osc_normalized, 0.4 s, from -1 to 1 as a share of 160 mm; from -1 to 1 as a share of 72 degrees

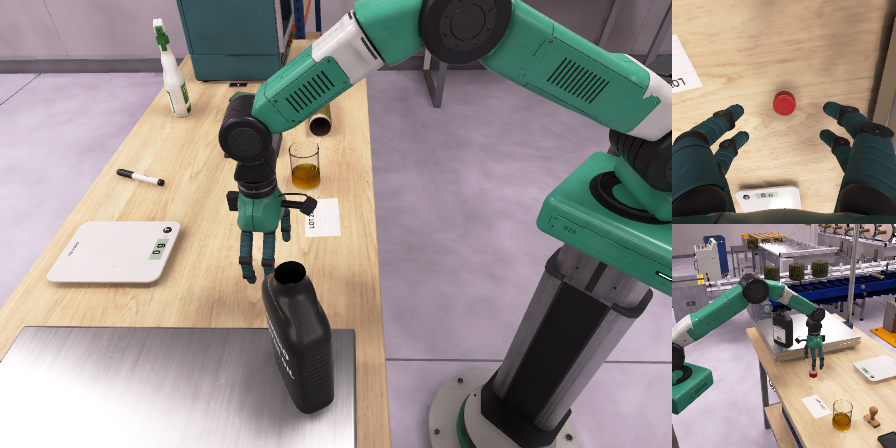R 516 -404 84, 0 0 -100, 78 62 0, 89, tips 18 -53 146, 18 52 147, -18 52 147, -18 -53 147. Camera 791 68 635, -50 -55 -67, -72 69 -2

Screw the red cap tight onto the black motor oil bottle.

[0.000, -0.001, -0.151, 0.000, 0.000, 0.000, -0.01, 0.000, 0.075, 0.000, 0.000, -0.091, -0.002, 0.000, -0.091, -0.002, 0.000, 0.087, 0.000]
